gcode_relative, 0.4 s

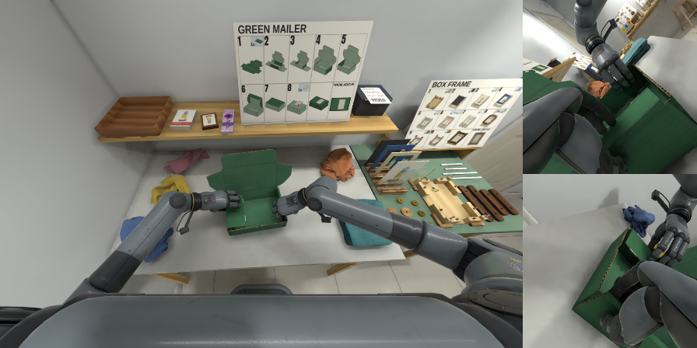R 419 -93 50, 18 3 -98, -14 99 0, 3, tips 16 39 121, 25 58 123, 6 59 122, -14 60 120. L 439 125 76, 29 -32 -90, -16 91 -38, 43, tips 17 -17 123, 26 -77 124, 6 -76 124, -15 -74 121. Base. Head 0 53. Camera 120 0 715, 60 0 -80, 0 -100 0

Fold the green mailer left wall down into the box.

T1 G91 G1 X-0.2 Y-0.8 Z-0.1 A0.0 B0.0 C0.0 S0.0
T2 G91 G1 X0.7 Y0.9 Z-7.4 A11.8 B-1.5 C0.6 S23.4
T2 M100 (index) -0.1 1.1 0.0
T2 M100 (middle) 0.0 1.9 0.0
T2 M100 (ring) 0.1 1.3 0.0
